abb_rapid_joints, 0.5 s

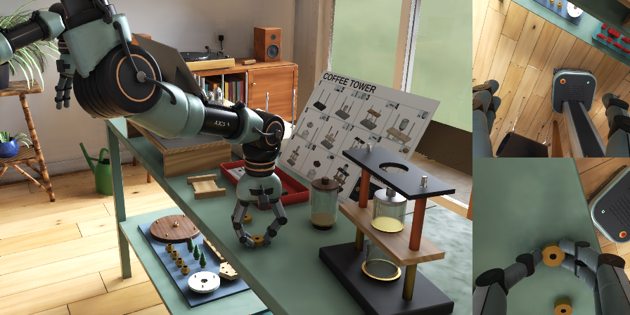R joints 1 16 69 18 -71 -142, 394 -367 17, 0 0 -100, -72 69 0, 19, tips 0 -18 145, 12 18 146, -12 19 146. L joints -4 0 111 0 -106 90, 389 239 193, 0 0 -100, 0 -100 0, 126, tips 0 75 145, 12 -74 147, -12 -74 147. Torso joints 940. Base. Camera -304 -889 525, 72 60 -36, 64 -77 0
T_ROB_R: MoveAbsJ [1.2,16.3,68.8,17.5,-70.8,-142.4], vmax, fine, tool0;
T_ROB_R: g_MoveTo 19.4;
T_ROB_R: Set_thumb [0.0,-18.3,144.9];
T_ROB_R: Set_index [11.5,17.9,146.0];
T_ROB_R: Set_middle [-11.5,18.5,146.4];
T_ROB_L: MoveAbsJ [-4.1,0.3,110.5,0.3,-106.4,90.1], vmax, fine, tool0;
T_ROB_L: g_MoveTo 126.1;
T_ROB_L: Set_thumb [0.0,75.1,145.4];
T_ROB_L: Set_index [11.5,-74.1,146.5];
T_ROB_L: Set_middle [-11.5,-74.1,146.5];
Set_torso [940.4];
Set_base [0.0,0.0,0.0];

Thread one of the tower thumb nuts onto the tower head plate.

T_ROB_R: MoveAbsJ [-0.6,18.4,75.3,19.2,-75.4,-140.9], vmax, fine, tool0;
T_ROB_R: g_MoveTo 4.4;
T_ROB_R: Set_thumb [0.0,1.3,136.4];
T_ROB_R: Set_index [11.5,2.2,140.1];
T_ROB_R: Set_middle [-11.5,0.7,139.4];
